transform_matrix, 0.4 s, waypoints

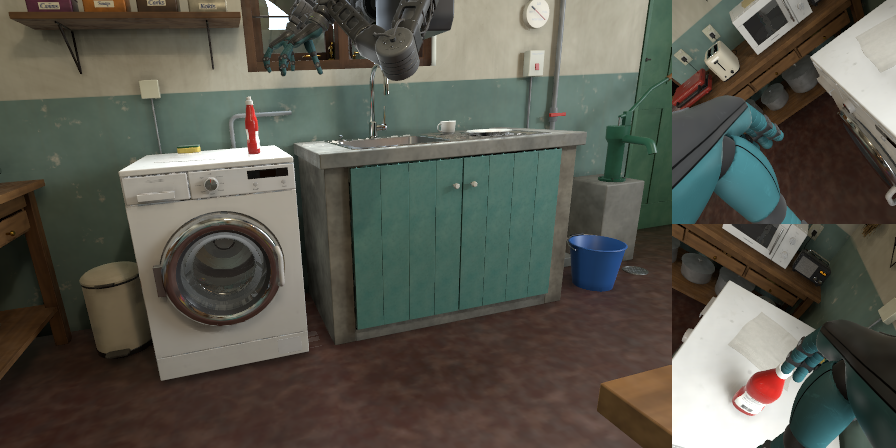R 420 -245 1173, 0 0 -100, 98 -17 0, 75, tips 15 2 124, 21 92 125, 4 91 125, -12 92 122. L 399 89 1132, 0 0 -100, -100 0 0, 96, tips 15 12 123, 21 -106 124, 4 -106 125, -13 -107 122. Base. Camera 648 1443 1023, -23 -93 -28, -97 25 -5
right matrix: 0.173 0.985 0.003 0.420 0.985 -0.173 0.002 -0.245 0.002 0.003 -1.000 1.173; gripper: 0.075; thumb: 0.015 0.002 0.124; index: 0.021 0.092 0.125; middle: 0.004 0.091 0.125; ring: -0.012 0.092 0.122
left matrix: 0.000 -1.000 0.000 0.399 -1.000 0.000 0.000 0.089 0.000 0.000 -1.000 1.132; gripper: 0.096; thumb: 0.015 0.012 0.123; index: 0.021 -0.106 0.124; middle: 0.004 -0.106 0.125; ring: -0.013 -0.107 0.122
base: 0.000 0.000 0.000

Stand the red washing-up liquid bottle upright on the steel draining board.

right matrix: 0.173 0.985 0.003 0.419 0.985 -0.173 0.001 -0.245 0.002 0.002 -1.000 1.173; ring: -0.013 0.092 0.122
left matrix: 0.000 -1.000 0.000 0.398 -1.000 0.000 0.000 0.088 0.000 0.000 -1.000 1.132
base: 0.062 0.001 -0.002
